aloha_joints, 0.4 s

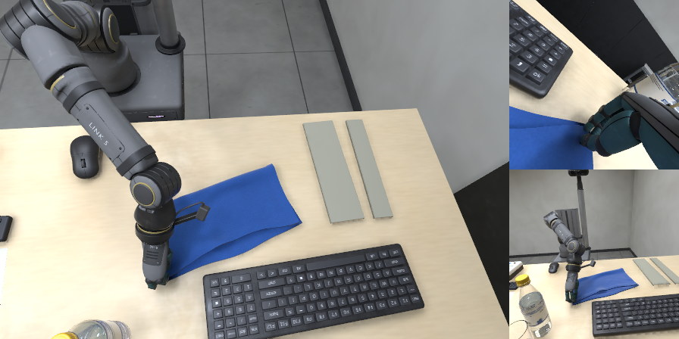R joints 5 46 38 79 -69 49 77, 609 154 868, 0 0 -100, 96 -29 0, 4, tips 13 31 104, 17 47 105, 3 47 105. Torso joints 470. Camera 722 272 1537, -43 12 -89, 12 99 7
[0.081, 0.796, 0.672, 1.381, -1.206, 0.861, 1.337, 0.04, 0.013, 0.031, 0.104, 0.017, 0.047, 0.105, 0.003, 0.047, 0.105, 0.470]

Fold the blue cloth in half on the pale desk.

[0.107, 0.755, 0.722, 1.390, -1.184, 0.904, 1.312, 0.44, 0.013, 0.012, 0.105, 0.018, 0.067, 0.105, 0.003, 0.064, 0.105, 0.470]
